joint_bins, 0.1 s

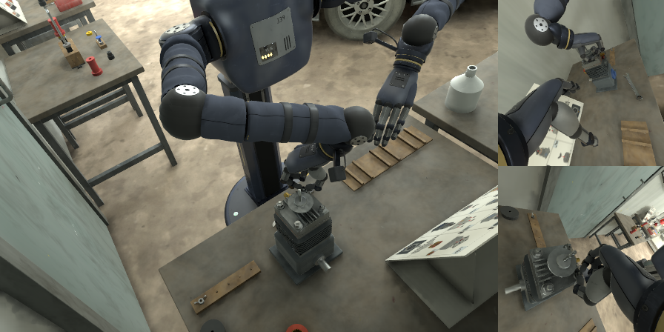R joints 102 24 -112 93 114 -107 -157, 450 -165 204, 1 0 -100, -74 -67 0, 1, tips 18 34 106, 19 56 106, 7 45 70, -10 41 63, -23 41 56. L joints 85 57 -87 126 84 -44 9, 439 76 248, 4 -19 -98, -47 87 -18, 96, tips 15 14 122, 21 -109 123, 4 -109 124, -13 -109 121, -28 -107 100. Torso joints 691. Base. Camera 896 -456 894, -63 25 -74, 52 84 -16

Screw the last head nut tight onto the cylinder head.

128 128 128 128 128 128 128 20 127 127 128 130 128 128 128 128 128 128 128 128 128 128 128 128 128 128 128 128 128 128 255 128 128 128 128 128 128 128 128 128 128 128 128 128 128 128 128 128 128 128
